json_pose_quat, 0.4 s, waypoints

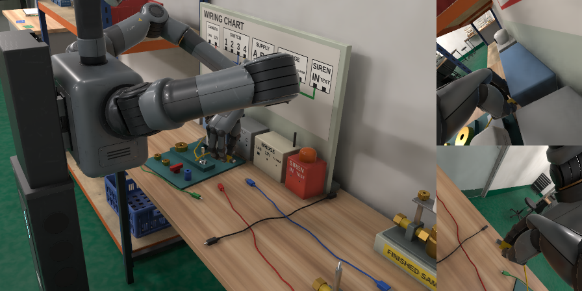R 326 -175 188, 0 0 -100, -96 -27 0, 10, tips 17 33 123, 25 59 125, 6 60 124, -14 43 57. L 543 211 65, 12 4 -99, 7 -100 -4, 12, tips 16 -32 124, 25 -59 126, 6 -60 125, -14 -43 56. Base. Camera -250 -1065 747, 47 76 -45, 85 -52 2
{"right": {"position": [0.326, -0.175, 0.188], "rotation": [0.001, -0.796, 0.605, 0.002], "gripper": 0.010, "thumb": [0.017, 0.033, 0.123], "index": [0.025, 0.059, 0.125], "middle": [0.006, 0.060, 0.124], "ring": [-0.014, 0.043, 0.057]}, "left": {"position": [0.543, 0.211, 0.065], "rotation": [0.020, -0.997, -0.036, -0.060], "gripper": 0.012, "thumb": [0.016, -0.032, 0.124], "index": [0.025, -0.059, 0.126], "middle": [0.006, -0.060, 0.125], "ring": [-0.014, -0.043, 0.056]}, "base": [0.000, 0.000, 0.000]}

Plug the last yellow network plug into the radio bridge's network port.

{"right": {"position": [0.326, -0.174, 0.188], "gripper": 0.000, "thumb": [0.020, 0.057, 0.114], "index": [0.024, 0.043, 0.119], "middle": [0.006, 0.050, 0.119], "ring": [-0.013, 0.043, 0.057]}, "left": {"position": [0.541, 0.212, 0.078], "rotation": [0.020, -0.997, -0.036, -0.061], "gripper": 0.022, "thumb": [0.016, -0.026, 0.123], "index": [0.026, -0.067, 0.125], "middle": [0.006, -0.067, 0.124], "ring": [-0.014, -0.042, 0.058]}}
